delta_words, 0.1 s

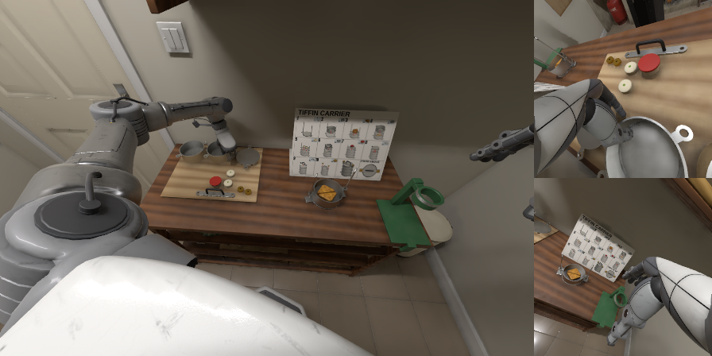R 401 238 186, 0 100 0, 18 0 98, 104, tips 9 -10 133, 25 112 135, 7 113 135, -11 113 131. L -200 611 628, -16 97 18, -63 -24 74, 14, tips 15 -29 134, 17 -71 135, 7 -47 81, -11 -44 71. Base. Head 25 51. Camera 660, 0 78 63, 100 0 0

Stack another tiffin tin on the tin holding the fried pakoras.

R right 0t500500500i500500500r500500500 L right 0 tipaway 0 close 1t501498500i500501500m500500500r500500501 B500500500
